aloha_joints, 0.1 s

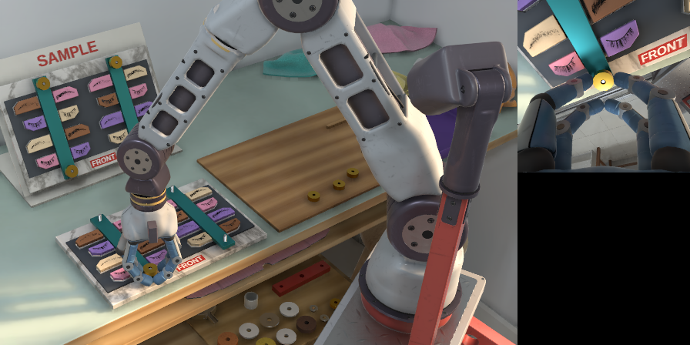R joints -20 27 123 7 32 153, 707 167 46, -4 5 -100, -75 -66 0, 24, tips 18 -20 146, 18 20 147, -18 8 143, -18 -8 143. Torso joints 383. Base. Camera 94 1056 1051, 34 -73 -59, -89 -46 5
[-0.347, 0.476, 2.139, 0.124, 0.554, 2.665, 0.19, 0.018, -0.020, 0.146, 0.018, 0.020, 0.147, -0.018, 0.008, 0.143, -0.018, -0.008, 0.143, 0.383, 0.000, 0.000, 0.000]

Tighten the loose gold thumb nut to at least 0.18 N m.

[-0.348, 0.478, 2.137, 0.078, 0.585, 2.194, 0.24, 0.018, -0.024, 0.146, 0.018, 0.023, 0.146, -0.018, 0.012, 0.143, -0.018, -0.012, 0.143, 0.383, 0.000, 0.000, 0.000]
